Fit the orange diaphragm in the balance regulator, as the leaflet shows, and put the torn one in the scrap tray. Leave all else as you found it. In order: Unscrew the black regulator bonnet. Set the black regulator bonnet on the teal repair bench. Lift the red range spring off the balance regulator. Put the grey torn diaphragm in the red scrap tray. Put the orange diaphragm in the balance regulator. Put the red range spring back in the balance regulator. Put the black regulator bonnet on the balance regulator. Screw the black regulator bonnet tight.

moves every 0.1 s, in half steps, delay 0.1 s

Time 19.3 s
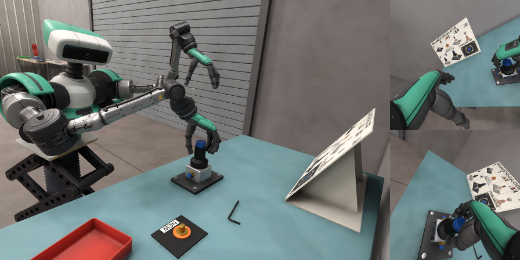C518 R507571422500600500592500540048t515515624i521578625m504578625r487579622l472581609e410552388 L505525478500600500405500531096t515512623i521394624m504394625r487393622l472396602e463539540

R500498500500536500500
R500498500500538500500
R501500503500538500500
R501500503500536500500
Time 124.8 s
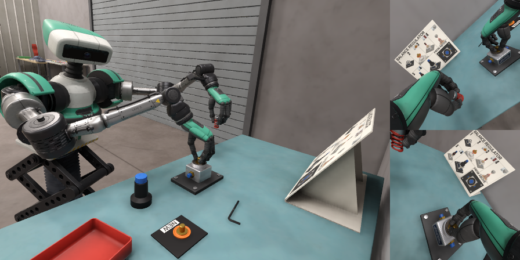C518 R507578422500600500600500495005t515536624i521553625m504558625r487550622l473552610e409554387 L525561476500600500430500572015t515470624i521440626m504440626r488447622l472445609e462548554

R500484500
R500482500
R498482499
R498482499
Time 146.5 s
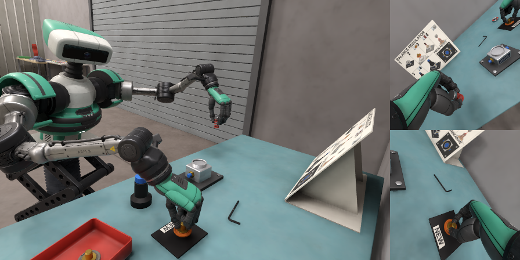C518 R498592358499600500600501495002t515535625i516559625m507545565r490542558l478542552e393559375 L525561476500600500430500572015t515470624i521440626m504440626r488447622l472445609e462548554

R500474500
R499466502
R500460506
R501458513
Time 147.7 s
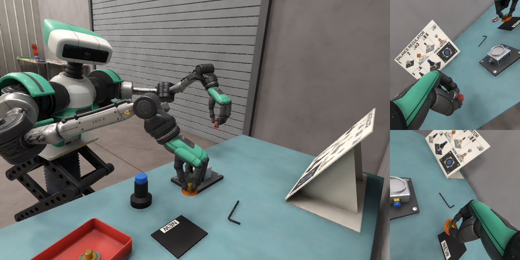C518 R500575374500600500600500495002t515535625i516559625m507545565r490542558l478542552e396553376 L525561476500600500430500572015t515470624i521440626m504440626r488447622l472445609e462548554

R509484551
R508484553
R507486551
R507488551
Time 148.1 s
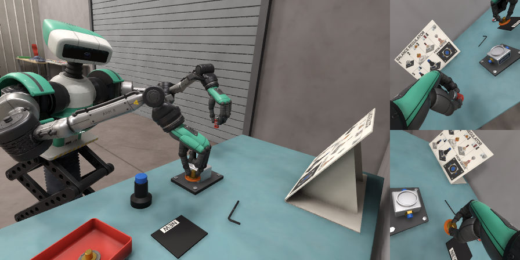C518 R502572387500600500600500495002t515535625i516559625m507545565r490542558l478542552e399552378 L525561476500600500430500572015t515470624i521440626m504440626r488447622l472445609e462548554

R507492551
R508494553
R509496551
R508496553
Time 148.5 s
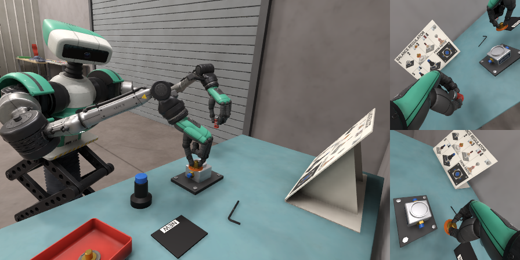C518 R504570398500600500600500495002t515535625i516559625m507545565r490542558l478542552e402552381 L525561476500600500430500572015t515470624i521440626m504440626r488447622l472445609e462548554

R507498552
R507498552
R508498553
R508498553e517494516
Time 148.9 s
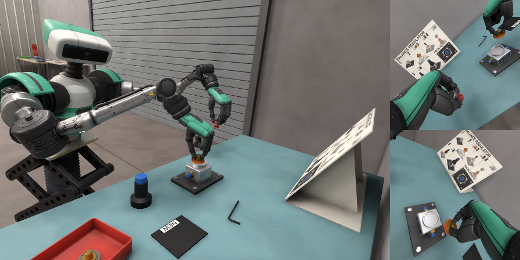C518 R506570409500600500600500495002t515535625i516559625m507545565r490542558l478542552e406552384 L525561476500600500430500572015t515470624i521440626m504440626r488447622l472445609e462548554

R507502552e515494515
R508504549
R505510535
R501520518
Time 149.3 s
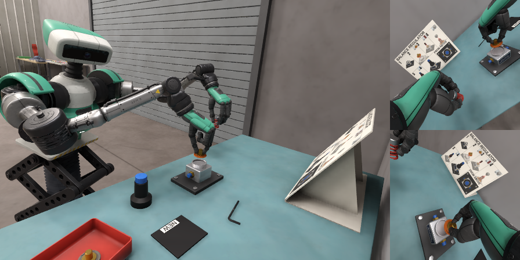C518 R508571420499600500600501495002t515535625i516559625m507545565r490542558l478542552e410551388 L525561476500600500430500572015t515470624i521440626m504440626r488447622l472445609e462548554

R500522506t502508498i501494498
R499518502
R498510499
hold
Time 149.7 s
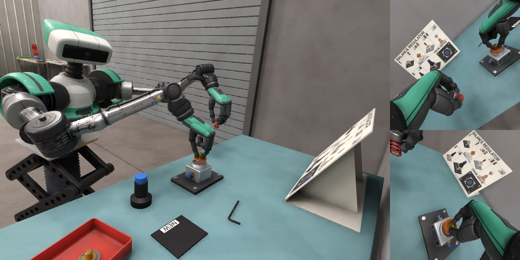C518 R508575421499600500600501495001t515536624i516560625m507545565r490542558l478542552e410554388 L525561476500600500430500572015t515470624i521440626m504440626r488447622l472445609e462548554

hold
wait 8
R498500499
R498502499
R498502499
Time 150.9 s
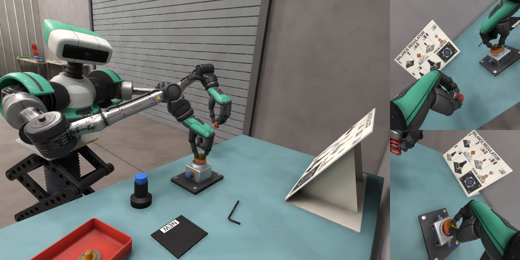C518 R508576421500600500600500495001t515536624i516560625m507545565r490542558l478542552e410554388 L525561476500600500430500572015t515470624i521440626m504440626r488447622l472445609e462548554

R498502499
R498502499
R498504499
hold
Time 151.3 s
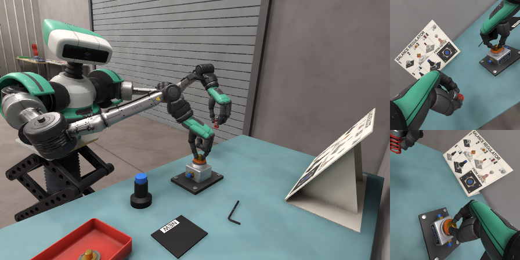C518 R507576421500600500600500495001t515536624i516560625m507545565r490542558l478542552e410554388 L525561476500600500430500572015t515470624i521440626m504440626r488447622l472445609e462548554

R498502499
R498504499
hold
R499502502
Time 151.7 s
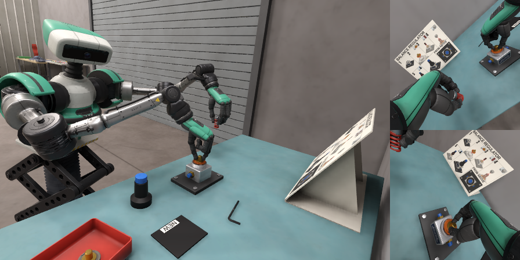C518 R507577421500600500600500495001t515536624i516560625m507545565r490542558l478542552e409555388 L525561476500600500430500572015t515470624i521440626m504440626r488447622l472445609e462548554

R499502502
R500504500
R500504500t500507498
hold
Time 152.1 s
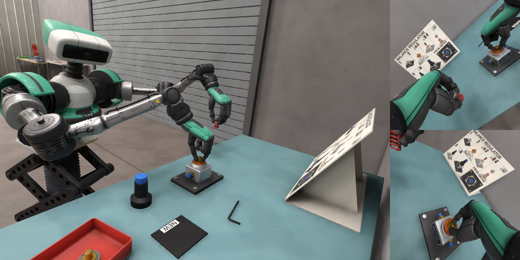C518 R507578421500600500600500495001t515536624i516560625m507545565r490542558l478542552e409555388 L525561476500600500430500572015t515470624i521440626m504440626r488447622l472445609e462548554

R500502500
R500504500
R498506499
R498498499
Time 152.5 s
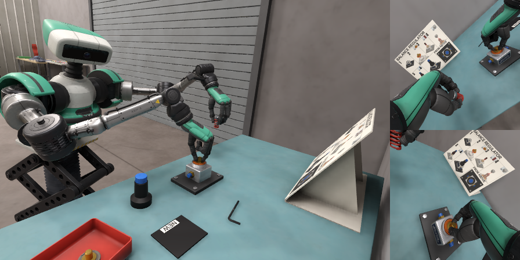C518 R507578421500600500600500495002t515536625i516560625m507545565r490542558l478542552e409555388 L525561476500600500430500572015t515470624i521440626m504440626r488447622l472445609e462548554

hold
hold
hold
hold
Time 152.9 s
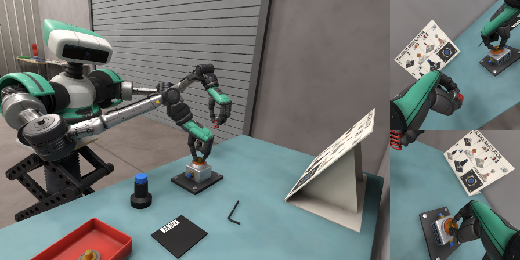C518 R507578421500600500600500495002t515536624i516560625m507545565r490542558l478542552e409555388 L525561476500600500430500572015t515470624i521440626m504440626r488447622l472445609e462548554

hold
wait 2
R500500500
hold
R501500503
